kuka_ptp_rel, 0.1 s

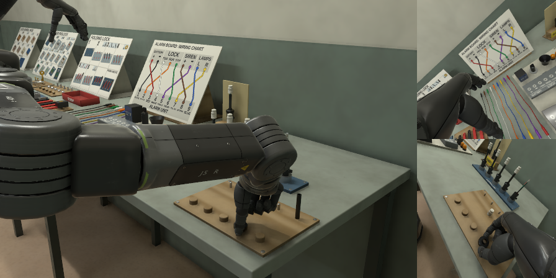R joints 94 104 -93 97 124 -61 -48, 353 -511 821, -9 15 -99, 85 52 0, 11, tips 15 28 124, 16 64 125, 6 44 73, -10 40 65, -21 39 59. L joints 114 71 -56 108 87 -104 35, 438 361 1105, 0 0 -100, -100 0 0, 96, tips 15 12 123, 21 -106 124, 4 -106 125, -13 -107 122, -28 -104 102. Torso joints 180. Base. Camera -113 -926 1197, 64 70 -32, 74 -68 0

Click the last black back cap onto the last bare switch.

R: GRIP(0.0)
R: SET_middle({middle_x 0.0, middle_y 0.1, middle_z -1.4})
R: SET_ring({ring_x 0.0, ring_y 0.0, ring_z -1.4})
R: SET_little({little_x 0.5, little_y 0.5, little_z -1.4})
